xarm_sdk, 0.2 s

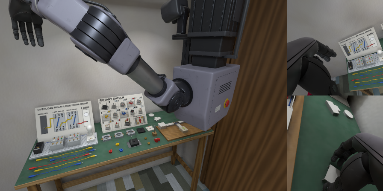R 428 -558 25, 0 0 -100, 76 65 0, 46, tips 15 16 125, 23 77 125, 5 77 125, -11 40 66, -27 37 60. L 371 564 739, 0 0 -100, -100 0 0, 96, tips 15 12 123, 26 -105 124, 5 -106 125, -16 -106 122, -40 -102 103. Base. Camera -294 642 746, 70 -62 -35, -66 -75 1
right.set_servo_cartesian([427.9, -558.3, 24.5, 179.9, -0.2, 130.7])
right.set_gripper_position(405)
right.move_thumb(15.2, 16.3, 124.5)
right.move_index(23.2, 77.0, 125.3)
right.move_middle(5.0, 77.0, 125.4)
right.move_ring(-11.3, 40.0, 66.1)
right.move_little(-27.0, 37.4, 59.8)
left.set_servo_cartesian([371.4, 564.3, 739.2, 180.0, 0.0, -90.0])
left.set_gripper_position(850)
left.move_thumb(15.0, 12.0, 123.1)
left.move_index(25.9, -105.4, 124.4)
left.move_middle(5.0, -106.2, 125.3)
left.move_ring(-16.1, -106.3, 121.7)
left.move_little(-39.7, -102.0, 103.2)
base.move(0.0, 0.0, 0.0)

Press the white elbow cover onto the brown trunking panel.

right.set_servo_cartesian([427.9, -558.4, 21.5, 179.9, -0.1, 130.7])
right.move_thumb(15.3, 16.1, 124.5)
right.move_index(23.3, 77.2, 125.3)
right.move_middle(5.0, 77.2, 125.4)
right.move_ring(-11.3, 40.0, 66.9)
right.move_little(-27.0, 37.3, 60.0)
